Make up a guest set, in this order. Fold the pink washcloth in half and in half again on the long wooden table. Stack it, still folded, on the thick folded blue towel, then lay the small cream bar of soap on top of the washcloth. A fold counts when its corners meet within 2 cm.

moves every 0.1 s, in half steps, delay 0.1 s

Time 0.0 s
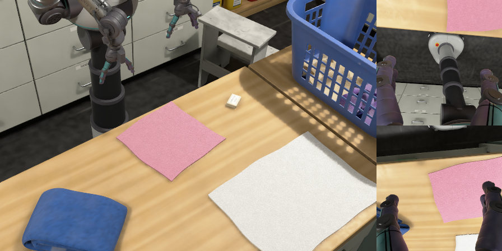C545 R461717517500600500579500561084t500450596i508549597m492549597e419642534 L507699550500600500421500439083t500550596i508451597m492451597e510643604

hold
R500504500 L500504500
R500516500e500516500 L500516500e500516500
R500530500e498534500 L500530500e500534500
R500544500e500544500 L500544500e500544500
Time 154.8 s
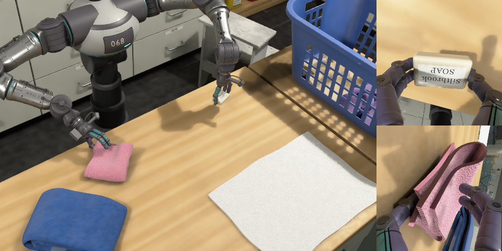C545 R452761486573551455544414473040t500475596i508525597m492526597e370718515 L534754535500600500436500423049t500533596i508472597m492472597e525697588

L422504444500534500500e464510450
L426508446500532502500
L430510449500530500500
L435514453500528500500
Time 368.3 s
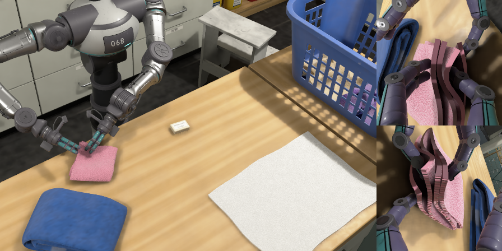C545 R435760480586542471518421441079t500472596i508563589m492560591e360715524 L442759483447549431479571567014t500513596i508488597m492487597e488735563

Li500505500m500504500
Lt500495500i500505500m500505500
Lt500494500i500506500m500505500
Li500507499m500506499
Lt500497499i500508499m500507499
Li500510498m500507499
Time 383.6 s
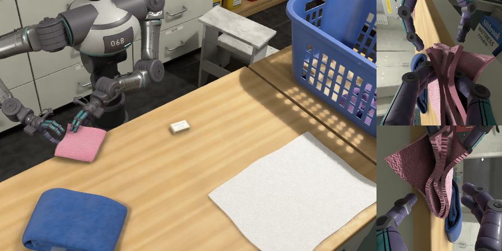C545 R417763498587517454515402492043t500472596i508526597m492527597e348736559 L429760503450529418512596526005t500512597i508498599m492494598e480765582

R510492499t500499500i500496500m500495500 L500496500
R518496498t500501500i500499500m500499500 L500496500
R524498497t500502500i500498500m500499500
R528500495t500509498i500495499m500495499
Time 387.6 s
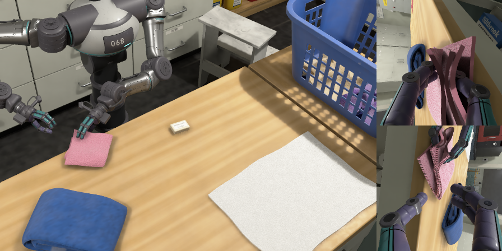C545 R412753497584545472543411486020t500484596i508514597m492515597e347711551 L434761498450528418508596528005t500512598i508498599m492495598e487760577

R514484478509474525500t500505500i500494500m500495500 L493504507488506499500
R520490478507476525500t500505500i500494500m500495500 L492504505490506499500
R524494479505474526500t500505500i500494500m500495500 L492504501490504499500
R532498482503474526500t500505500i500494500m500495500 L492504497492504499500
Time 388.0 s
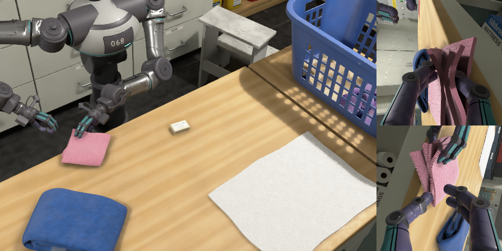C545 R416752493578562491562422492008t500490596i508508597m492510597e352706539 L432762498447522418509598520005t500512597i508498599m492494598e487761578

R543504485501476528500t500505500i500494500m500495500 L492502497494502499500
R551510486501480530500t500505500m500495500 L493502495494502499500
R551512488499482528500t500505500m500495500 L493502495
R531506491498490516500t500504498i500496498m500497499
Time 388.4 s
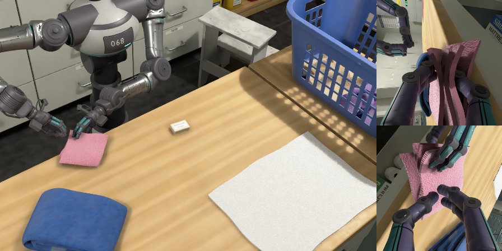C545 R425753491565576502576435501000t500495596i508503597m492505597e358712527 L431762498446519418510598516005t500512597i508498599m492494598e486761578

R512502497499498506500t500508496i500493496m500494497
Rt500512493i500489494m500491495
R500498500t500505498i500496498m500497499
Rt500502499i500498499
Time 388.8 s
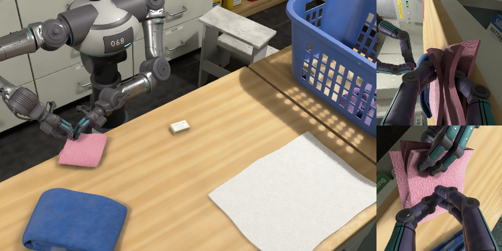C545 R427754490561579503579439504000t500499595i508501596m492502596e359714525 L430762497446519418510598516005t500512597i508498599m492494598e486760578

R500502500i500498499
R507514493m500498499
R515526486
R515530488
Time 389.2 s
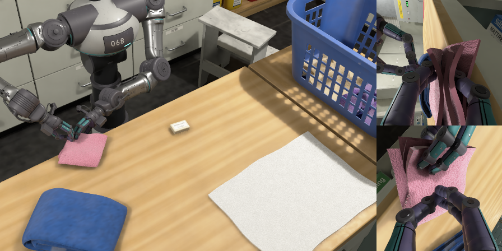C545 R429757488561579503579438504000t500498595i508501596m492502596e361716523 L430762497446519418510598516005t500512597i508498599m492494598e486760578

R509530493
R504526498
R502520500
R500512500t500507496i500492497m500495497
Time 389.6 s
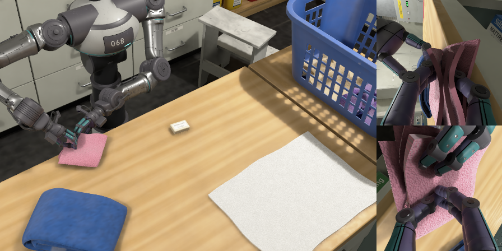C545 R430762487562579503579438504000t500499595i508501596m492502596e362719522 L430763497446519418510598516005t500512597i508498599m492495598e486760578

Rt500511493i500488494m500491495
R500504500
Rt500509495
Li500516491m500515493
Lt500486493i500509494m500509495
Lt500497497i500496497m500497498
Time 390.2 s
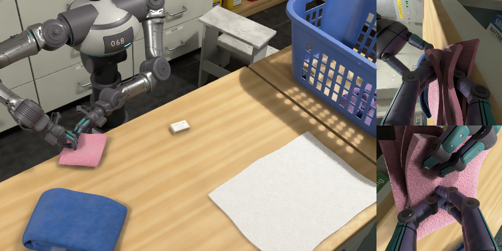C545 R430762487562579503579438503000t500501594i508501596m492501595e362719522 L430763497446519418510598516005t500512597i508497599m492495598e486760578

Lt500505499i500487498m500489499
Lt500506499i500487498m500488499
Lt500506499i500489498
Lm500495500
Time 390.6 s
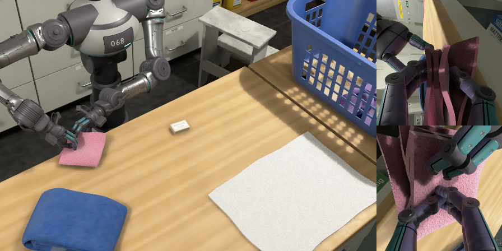C545 R430762487562579503579438503000t500502594i508501596m492501595e362719522 L430762497446519418510598516022t500517596i508483597m492484597e486760577

Li500499500m500499500
Lt500503500
L500500500
hold
L500498500
Ri500489495 L500496498
L500494498
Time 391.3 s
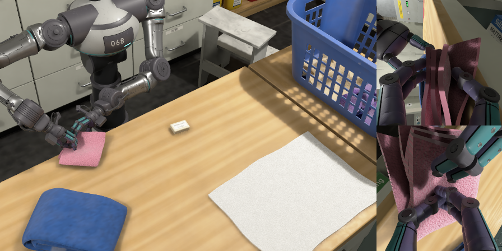C545 R430762487562579503579438503000t500502594i508501596m492501595e362719522 L430762497446519418510598516025t500519596i508482597m492483597e485760577

hold
L500496500
L500494500t500499500
L500494498
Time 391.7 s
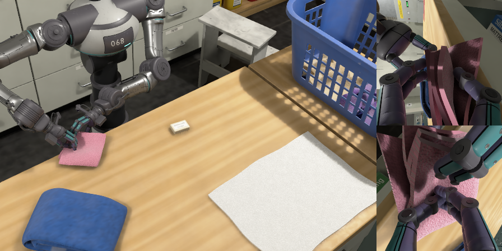C545 R430763487562579503579438503000t500501594i508500596m492501595e362719522 L430761497446519418510598516027t500521596i508482597m492483597e486760577

L500494498
Lt500496499i500503499m500503499
Lt500490497i500507498m500508498
L500498500t500485495i500511497m500511497
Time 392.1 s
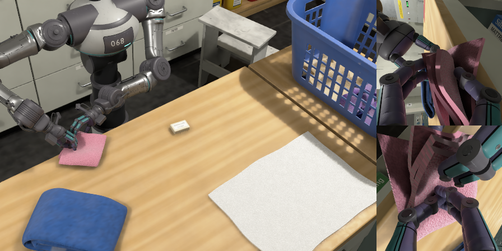C545 R430762487562579503579438503000t500501594i508501596m492501595e362719522 L430760497446519418510598516025t500520596i508484596m492484596e486760577

Lt500486495m500509497
Lt500491498i500506499m500504499
Lt500495499i500503500m500500501
Lt500497500i500501501m500498502
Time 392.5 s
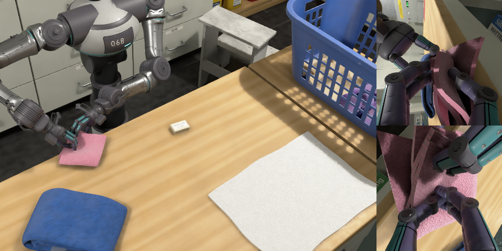C545 R430762487562579502579438503000t500501594i508501596m492500595e362719522 L430760497446519418510598516014t500516595i508489596m492492595e486760577

Lt500497500i500500501m500498502
L500500504t500498500i500499500m500497501
L503500510t500502500i500495500m500493501
L503502514t500505500i500492500m500489501
L503502514t500505500i500492500m500490500
L503502514t500504500m500493500
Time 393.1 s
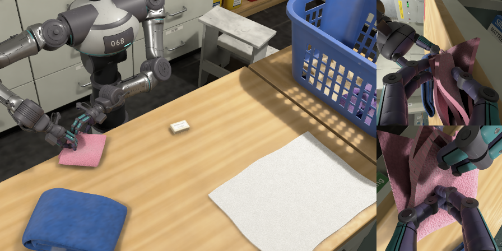C545 R430763487562579503579438503000t500501594i508500596m492500595e362719522 L431760499446519418510598516025t500520596i508483597m492484597e487762579

L504502516t500502500
L506502515
L506500515
L506500517
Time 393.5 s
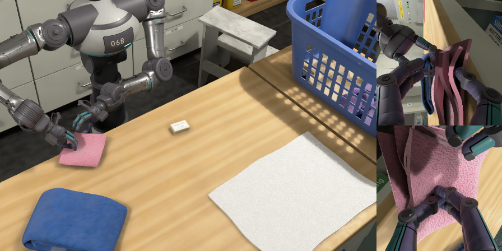C545 R430763487562579503579438503000t500501594i508500596m492500595e362719522 L432761502446519418510598516032t500522596i508479597m492479597e488764581

L506500519
L508498521e504516522
L511496523e505516524
L508498517
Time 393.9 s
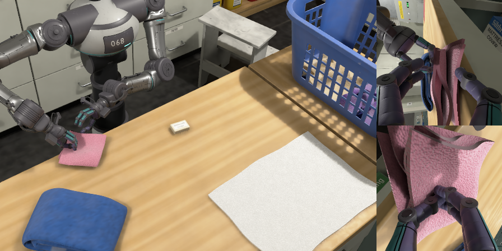C545 R430763487562579503579438503000t500501594i508500596m492500595e362719522 L433760508446519418510598516032t500522596i508479597m492479597e489766585

hold
hold
L500498500
hold
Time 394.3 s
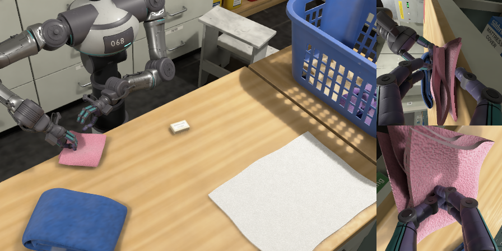C545 R430763487562579503579438503000t500501594i508500596m492500595e362719522 L434760508446519418510598516032t500522596i508479597m492479597e490767586

R500496500t500507496i500491495m500494497 L500500500
R500480500t500495501i500503500m500505501
R498464502500500498500t500476503i500522502m500523503
R493460507499506494500t500467502i500529501m500531501
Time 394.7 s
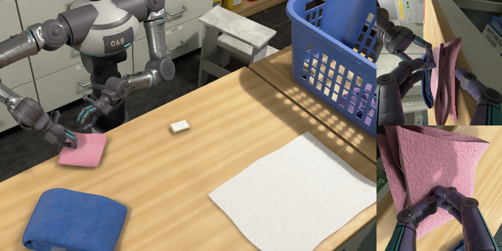C545 R430758488562578502578437503012t500488596i508510598m492512598e362718522 L434760508446519418510598516032t500522596i508479597m492479597e490767586

R485466512501512488500t500471501i500529500m500526500e477474527
R478474518500518480500e467468544
R472480523497522476500
R471486525497524474500
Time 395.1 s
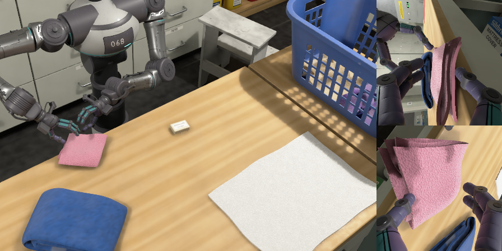C545 R426753491571570494570428495054t500467596i508532597m492532597e356711531 L434760508446519418510598516032t500522596i508479597m492479597e490767586

R473494527497524474500
R475500527495524474500m500501500
R477502527493524475500
R477506525491524475500
